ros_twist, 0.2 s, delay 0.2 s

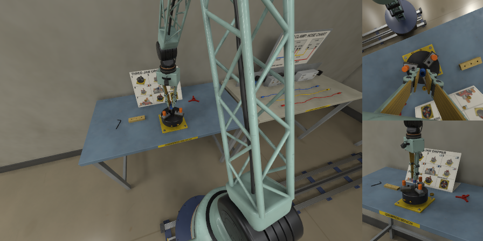R 708 88 195, 0 0 -100, 48 88 -1, 21. Camera 56 190 745, 65 -17 -74, -26 -97 0

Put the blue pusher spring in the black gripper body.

twist: {linear: {x: 0.002, y: -0.001, z: -0.072}, angular: {x: 0.00, y: 0.00, z: 0.00}}
gripper: {position: 0.000}
